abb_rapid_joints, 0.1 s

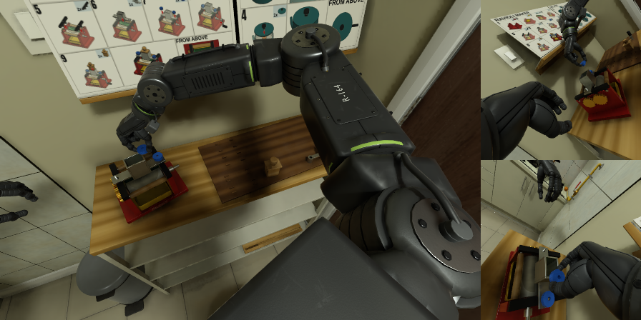R joints 100 37 -108 93 96 -41 2, 574 -74 203, 0 -1 -100, 61 79 -1, 13, tips 13 21 105, 13 55 105, 6 37 54, -9 35 48, -19 34 44. L joints 76 62 -87 95 134 -30 -59, 568 184 199, 23 -39 -89, -45 77 -45, 20, tips 12 -23 104, 18 -56 105, 3 -55 105, -10 -56 102, -23 -58 92. Torso joints 739. Base. Head -38 50. Camera 115 -47 605, 51 -40 -76, -62 -79 0
T_ROB_R: MoveAbsJ [100.2,36.7,-107.6,92.6,96.3,-41.5,1.8], vmax, fine, tool0;
T_ROB_R: g_MoveTo 12.6;
T_ROB_R: Set_thumb [12.8,20.8,104.5];
T_ROB_R: Set_index [13.1,54.7,105.2];
T_ROB_R: Set_middle [5.7,37.2,54.1];
T_ROB_R: Set_ring [-8.7,35.4,48.4];
T_ROB_R: Set_little [-18.6,34.3,43.9];
T_ROB_L: MoveAbsJ [76.1,62.0,-86.8,95.1,133.9,-30.0,-59.4], vmax, fine, tool0;
T_ROB_L: g_MoveTo 19.8;
T_ROB_L: Set_thumb [12.2,-23.0,104.1];
T_ROB_L: Set_index [17.7,-55.5,105.4];
T_ROB_L: Set_middle [3.4,-55.2,104.8];
T_ROB_L: Set_ring [-10.5,-56.4,102.2];
T_ROB_L: Set_little [-23.0,-57.8,91.9];
Set_torso [739.3];
Set_base [0.0,0.0,0.0];
Set_head [-38.0,49.7];

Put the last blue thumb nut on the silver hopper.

T_ROB_R: MoveAbsJ [96.1,25.7,-102.5,81.1,103.0,-44.3,-10.5], vmax, fine, tool0;
T_ROB_R: g_MoveTo 0.0;
T_ROB_R: Set_thumb [13.8,33.8,100.5];
T_ROB_R: Set_index [14.1,42.7,101.2];
T_ROB_R: Set_middle [5.7,37.8,53.3];
T_ROB_R: Set_ring [-8.8,35.6,48.0];
T_ROB_R: Set_little [-18.6,35.3,42.9];
T_ROB_L: MoveAbsJ [76.3,62.0,-86.8,95.2,133.8,-30.1,-59.2], vmax, fine, tool0;
T_ROB_L: g_MoveTo 20.1;
T_ROB_L: Set_thumb [12.3,-22.7,104.2];
T_ROB_L: Set_index [17.7,-55.7,105.4];
T_ROB_L: Set_middle [3.4,-55.4,104.9];
T_ROB_L: Set_ring [-10.5,-57.1,102.3];
T_ROB_L: Set_little [-23.0,-58.5,91.6];
Set_torso [738.1];
Set_base [-0.1,0.1,0.0];
Set_head [-37.9,49.7];
